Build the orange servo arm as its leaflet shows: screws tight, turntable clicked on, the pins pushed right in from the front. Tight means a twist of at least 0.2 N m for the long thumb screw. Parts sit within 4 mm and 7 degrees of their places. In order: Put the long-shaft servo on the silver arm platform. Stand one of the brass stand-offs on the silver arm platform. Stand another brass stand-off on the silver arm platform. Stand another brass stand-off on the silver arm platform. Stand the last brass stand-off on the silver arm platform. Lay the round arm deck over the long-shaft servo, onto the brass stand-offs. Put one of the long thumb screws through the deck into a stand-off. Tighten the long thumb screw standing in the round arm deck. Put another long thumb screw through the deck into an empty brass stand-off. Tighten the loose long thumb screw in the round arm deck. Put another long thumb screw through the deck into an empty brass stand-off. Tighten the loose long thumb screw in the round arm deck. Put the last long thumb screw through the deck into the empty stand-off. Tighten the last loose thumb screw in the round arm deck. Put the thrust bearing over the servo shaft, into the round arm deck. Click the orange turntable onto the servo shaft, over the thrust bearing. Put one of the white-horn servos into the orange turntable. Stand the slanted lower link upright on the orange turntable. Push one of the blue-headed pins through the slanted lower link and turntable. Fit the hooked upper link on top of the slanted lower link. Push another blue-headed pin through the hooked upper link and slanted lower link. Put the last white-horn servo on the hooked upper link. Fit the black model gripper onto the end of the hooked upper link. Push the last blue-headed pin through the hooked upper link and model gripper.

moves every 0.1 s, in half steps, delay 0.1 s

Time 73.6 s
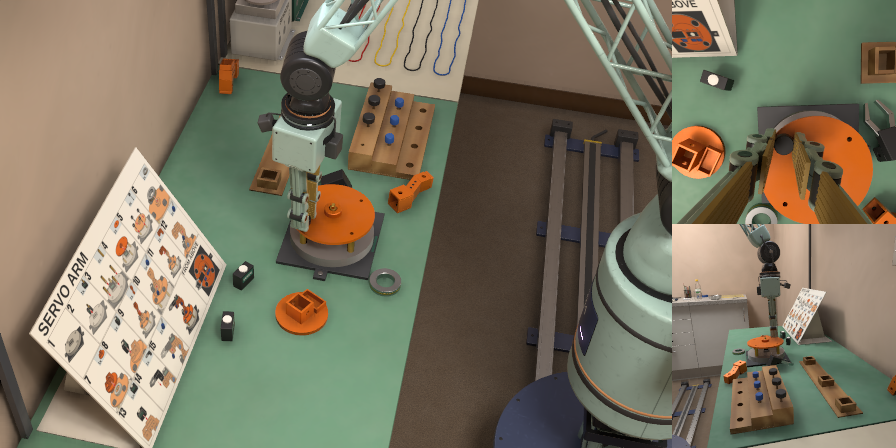C545 R494808566499600502551499586024e563628552

R503502495496580502500
R503502495496580502500
R503502495496580502500
R502502494496580500500
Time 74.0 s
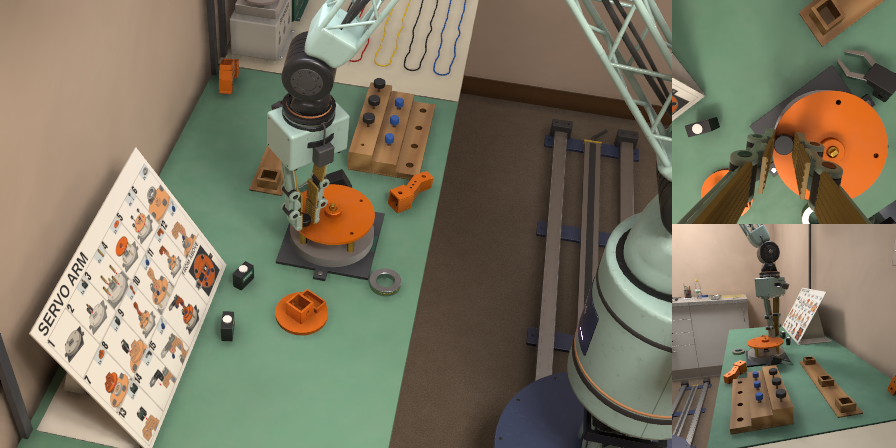C545 R494808566499600503591500542024e564628552

R502502494494580501500
R503504495496580502500
R503502495496580502500
R502502494497580501500
